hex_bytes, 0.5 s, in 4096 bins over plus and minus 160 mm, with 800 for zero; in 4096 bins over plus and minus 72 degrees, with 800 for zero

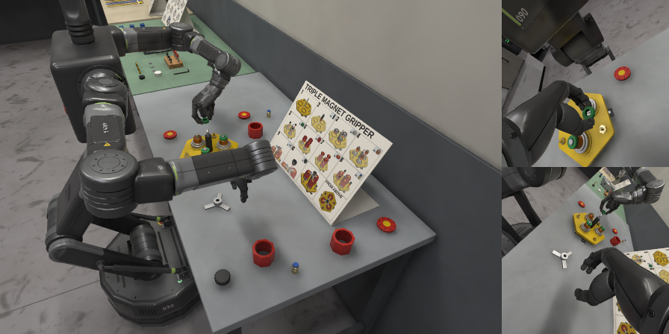R -31 644 652, 0 100 1, -32 -1 95, 40, tips 15 19 125, 24 74 125, 6 74 126, -10 41 66, -21 39 59. L -176 657 1060, 0 100 0, 84 0 55, 22, tips 15 -27 124, 24 -64 126, 5 -65 126, -10 -41 57, -22 -41 51. Base. Camera 1597, 0 65 76, 100 0 0

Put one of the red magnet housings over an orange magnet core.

73D27E9388077F98C19538008008008008008008008008008008008008008008006DC5DD7BF7F97F98EFECF7F68017F28008008008008008008057EA7F7800800800800800800
